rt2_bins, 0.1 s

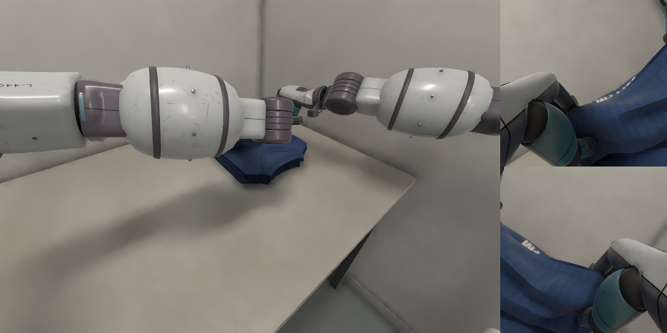R 808 -453 938, 49 8 -87, 85 15 50, 6, tips 16 46 151, 31 70 154, 6 75 156. L 774 -249 936, 49 7 -87, -86 -11 -50, 6, tips 25 -48 151, 29 -75 154, 6 -73 153. Base. Head -28 38. Camera 252 -41 1250, 70 -37 -62, -47 -88 0

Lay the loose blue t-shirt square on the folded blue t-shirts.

0 127 128 125 128 128 128 254 128 128 128 128 128 128 128 128 128 128 128 126 128 128 128 255 128 128 128 128 128 128 128 128 128 128 128 128 128 128
